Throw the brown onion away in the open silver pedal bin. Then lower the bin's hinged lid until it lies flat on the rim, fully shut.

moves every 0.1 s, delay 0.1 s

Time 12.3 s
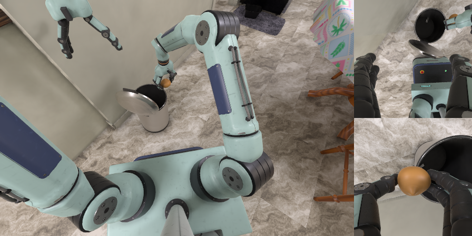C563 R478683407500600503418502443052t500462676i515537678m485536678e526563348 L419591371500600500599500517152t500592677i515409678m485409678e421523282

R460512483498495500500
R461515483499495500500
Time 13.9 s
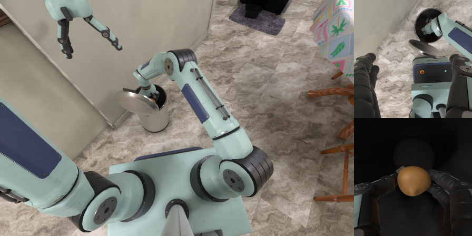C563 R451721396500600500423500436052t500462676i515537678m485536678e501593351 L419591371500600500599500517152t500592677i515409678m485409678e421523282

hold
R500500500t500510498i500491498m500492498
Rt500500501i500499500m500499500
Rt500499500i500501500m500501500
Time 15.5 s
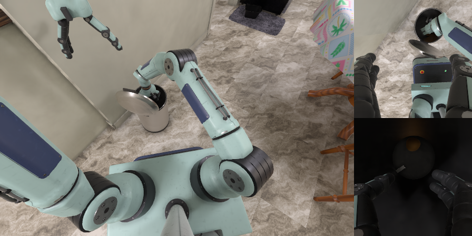C563 R451721396500600500423500436079t500448676i515550678m485550678e501593351 L419591371500600500599500517152t500592677i515409678m485409678e421523282

R500492500
R500486500
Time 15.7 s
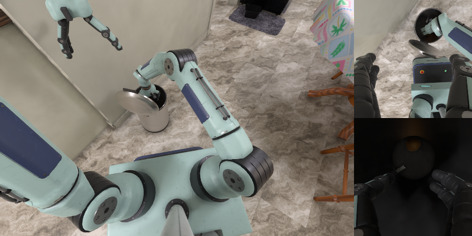C563 R451721396500600500423500436079t500448676i515550678m485550678e501593351 L419591371500600500599500517152t500592677i515409678m485409678e421523282

R501482500500499501500
R503476500501498501500t500501500i500499500m500499500
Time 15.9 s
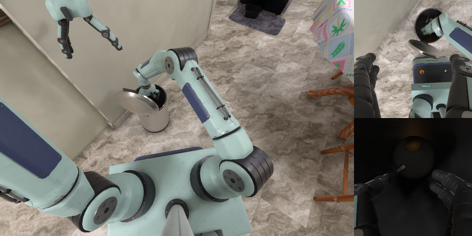C563 R451718396500600500423500436079t500448676i515550678m485550678e502591351 L419591371500600500599500517152t500592677i515409678m485409678e421523282

R504471500501498501500t500502500i500498500m500498500
R506465499501497502500
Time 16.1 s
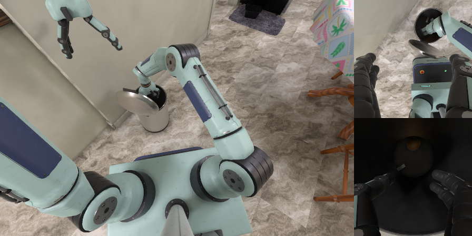C563 R452715396499600500424500435079t500448676i515550678m485550678e504587351 L419591371500600500599500517152t500592677i515409678m485409678e421523282

R509461500502496503500t500507500i500495500m500495500
R510459501503494503500t500503500i500497500m500497500
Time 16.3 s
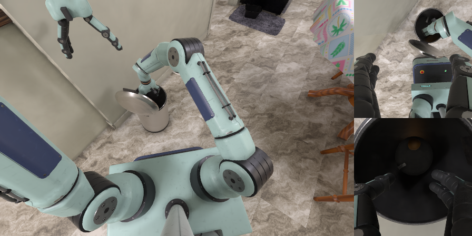C563 R453707396498600502425499434077t500450676i515549678m485549678e506580350 L419591371500600500599500517152t500592677i515409678m485409678e421523282

R509459500503493504500t500504500i500497500m500497500
R511461498503492505500t500510499i500492499m500492499
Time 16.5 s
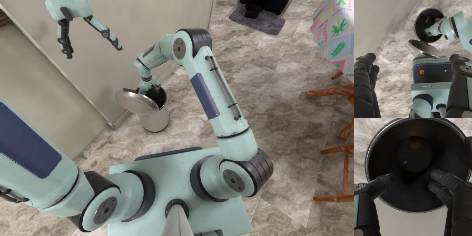C563 R455698396495600504428499431071t500453676i515547678m485547678e511573348 L419591371500600500599500517152t500592677i515409678m485409678e421523282

R514462496504490506500t500503500i500497500m500497500
R515464495505489507500t500502500i500498500m500498500
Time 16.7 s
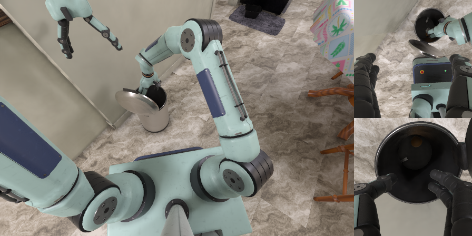C563 R457689396491599506432499426067t500456676i515545678m485545678e517565347 L419591371500600500599500517152t500592677i515409678m485409678e421523282

R514464494506489507500t500504500i500495500m500495500
R513464493506489507500t500500501i500499500m500499500
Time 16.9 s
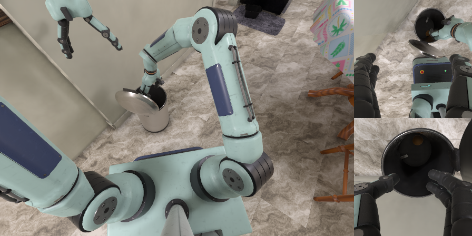C563 R460682395485598509439498421062t500458676i515542678m485542678e524558345 L419591371500600500599500517152t500592677i515409678m485409678e421523282

R510462492505489507500t500504500i500497500m500497500
R508461492504490507500t500500501
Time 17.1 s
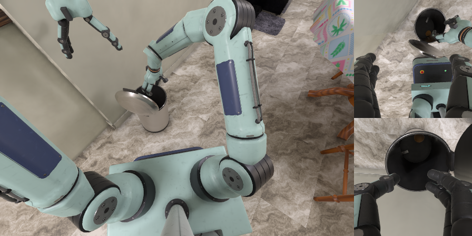C563 R462676394481597512443499418058t500460676i515541678m485540678e532551342 L419591371500600500599500517152t500592677i515409678m485409678e421523282

R505460491504491506500t500503500i500498500m500498500
R503460489504491506500t500507498i500494499m500494499
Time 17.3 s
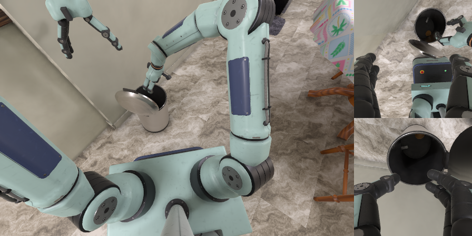C563 R464666392473595515452500413056t500461677i515540678m485539678e539546339 L419591371500600500599500517152t500592677i515409678m485409678e421523282

R502460488504491506500t500502500i500497500m500497500
R502461487503492505500t500502500i500499500m500499500
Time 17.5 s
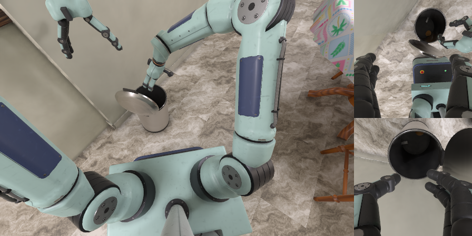C563 R464657390469594516457501410053t500463677i515538678m485538678e546542335 L419591371500600500599500517152t500592677i515409678m485409678e421523282

R502461486503492505500t500504500i500497500m500497500e523483480
R502463483503493505500t500500501i500500501m500501500e522483479
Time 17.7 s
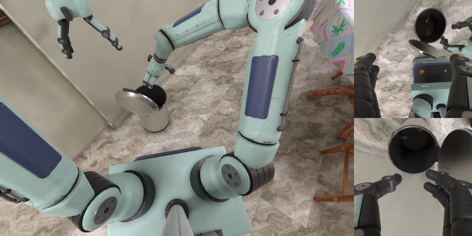C563 R465649387464592517463502407049t500464676i515536678m485536678e551538331 L419591371500600500599500517152t500592677i515409678m485409678e420523282

R502465480503493505500t500503500i500497500m500497500
R499471473503494504500t500499500i500499500m500499500
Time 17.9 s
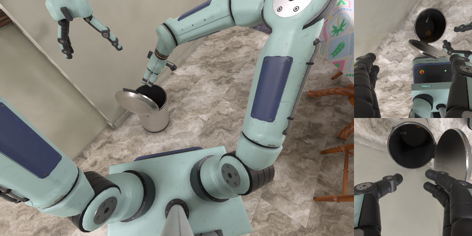C563 R465641384460590517468504405046t500467676i515535678m485535678e556535326 L419592371500600500599500517152t500592677i515409678m485409678e421523282

R495477468502495503500t500501500i500499500m500500501
R488483465501496502500t500504499i500497499m500498500
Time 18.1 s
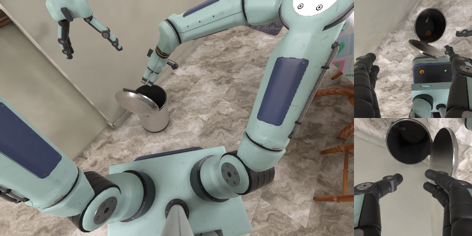C563 R465635378456588518472505404045t500467677i515534678m485534678e560532321 L419592371500600500599500517152t500592677i515409678m485409678e420523282

R483488467501496502500t500501500i500499500m500499500
R480492471
